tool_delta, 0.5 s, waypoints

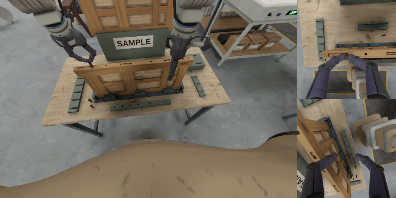R 90 297 286, -3 100 1, -24 0 -97, 45, tips 0 -31 146, 0 30 146. L -266 299 358, -7 96 27, 99 3 14, 5, tips 0 11 145, 0 -10 146. Base. Camera 609, 0 88 48, 100 0 0

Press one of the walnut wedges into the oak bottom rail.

R500500500500500500501t500499500i500501500 L493501524500500500495t500475486i500536475
